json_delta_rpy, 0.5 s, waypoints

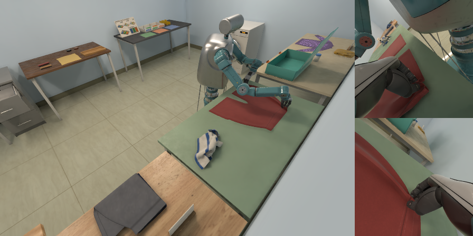R 626 -313 816, 0 0 -100, 77 64 0, 1, tips 17 41 122, 21 57 125, 4 57 124. L 329 -9 816, 0 0 -100, 45 89 0, 0, tips 14 -41 122, 17 -55 125, 4 -53 124. Base. Camera 154 -1609 1745, -26 70 -67, 96 29 -7

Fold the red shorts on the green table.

{"right": {"position": {"x": -14.8, "y": -20.0, "z": 26.3}, "rotation": {"roll": 2.1, "pitch": -2.3, "yaw": -0.1}, "grip": 0.00, "thumb": {"thumb_x": 1.0, "thumb_y": 21.0, "thumb_z": -9.5}, "index": {"index_x": -1.4, "index_y": -16.9, "index_z": -7.2}, "middle": {"middle_x": 1.0, "middle_y": -8.9, "middle_z": -3.8}}, "left": {"position": {"x": -3.6, "y": -14.9, "z": 36.1}, "rotation": {"roll": 0.1, "pitch": 0.0, "yaw": 0.0}, "thumb": {"thumb_x": 4.7, "thumb_y": -22.2, "thumb_z": -9.3}, "index": {"index_x": 2.7, "index_y": 18.6, "index_z": -7.8}, "middle": {"middle_x": 1.5, "middle_y": 8.5, "middle_z": -3.6}}}
